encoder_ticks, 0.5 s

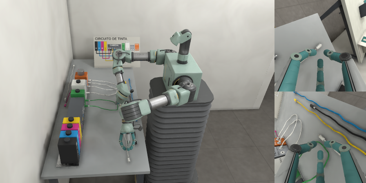R joints 92 10 -125 109 126 -120 48, 398 -174 68, 3 -64 -76, -5 76 -65, 24, tips 0 -20 147, 18 11 146, -17 10 146. L joints 94 30 -130 120 116 -118 46, 377 304 68, -2 64 -77, -3 77 64, 24, tips 0 20 147, 18 -10 146, -18 -10 147. Torso joints 428. Base. Camera 475 1329 1181, -11 -82 -56, -99 10 4
3090,2159,629,3288,3476,688,2595,24,0,-20,147,18,11,146,-17,10,146,3112,2389,573,3418,3362,705,2569,24,0,20,147,18,-10,146,-18,-10,147,428,0,0,2048

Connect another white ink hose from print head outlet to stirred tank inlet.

3070,2166,622,3285,3452,692,2596,25,0,-20,147,17,11,146,-18,11,147,3091,2403,571,3408,3334,708,2558,24,0,20,146,17,-10,146,-18,-10,147,428,0,0,2048
